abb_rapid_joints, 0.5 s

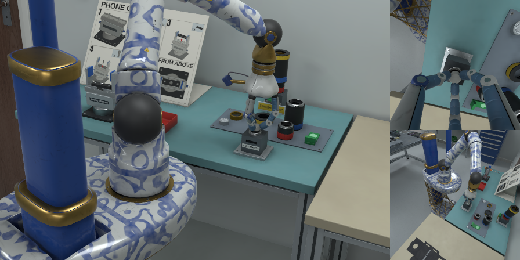R joints 133 -35 110 115 38 61 -46, 445 -44 936, -4 2 -100, 100 9 -4, 19, tips 0 -18 146, 16 9 146, -14 8 146. Torso joints 505. Base. Camera -692 -869 1619, 65 61 -45, 69 -73 2
MoveAbsJ [132.7,-35.0,110.5,115.0,38.2,60.8,-45.9], vmax, fine, tool0;
g_MoveTo 18.9;
Set_thumb [0.0,-17.6,146.1];
Set_index [15.9,9.4,146.3];
Set_middle [-14.1,8.1,146.2];
Set_torso [505.3];
Set_base [0.0,0.0,0.0];

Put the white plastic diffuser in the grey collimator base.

MoveAbsJ [133.4,-35.6,111.4,115.4,39.0,59.9,-46.6], vmax, fine, tool0;
g_MoveTo 16.9;
Set_thumb [0.0,-18.7,146.2];
Set_index [17.0,9.3,146.3];
Set_middle [-14.9,7.9,146.0];
Set_base [0.1,0.0,0.0];
